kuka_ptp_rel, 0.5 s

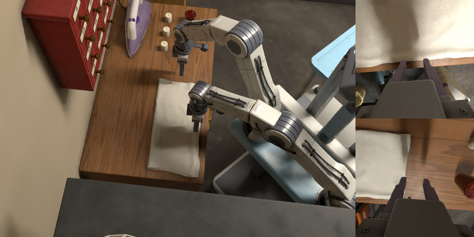R joints 83 24 109 0 46 -38, 332 -585 72, 0 0 -100, -71 -71 0, 36. L joints -73 52 58 0 70 28, 449 -356 74, 0 0 -100, -71 -71 0, 36. Torso joints 729. Camera 926 70 1440, -29 -32 -90, -78 63 2

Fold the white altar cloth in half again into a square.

L: PTP_REL {A1 -0.60, A2 1.40, A3 -0.19, A4 0.00, A5 -1.21, A6 0.60}
